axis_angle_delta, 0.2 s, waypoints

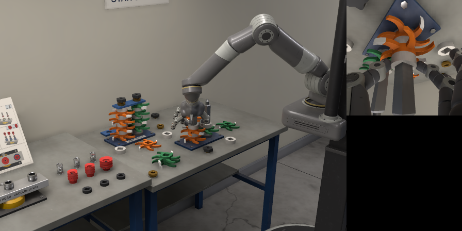R 565 269 108, 32 -44 -84, 84 54 3, 46, tips 0 -37 175, 30 95 176, 0 33 178, -30 94 176. Base. Camera -705 1824 903, 63 -70 -35, -74 -67 1

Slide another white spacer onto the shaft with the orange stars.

position: 0.0 0.0 0.2; rotation: 0.92 -0.06 0.39 0.1; gripper: 4.9; thumb: 0.0 -0.2 0.0; middle: 0.0 0.2 0.0; ring: 0.0 0.1 0.0
base: -0.1 0.0 0.0
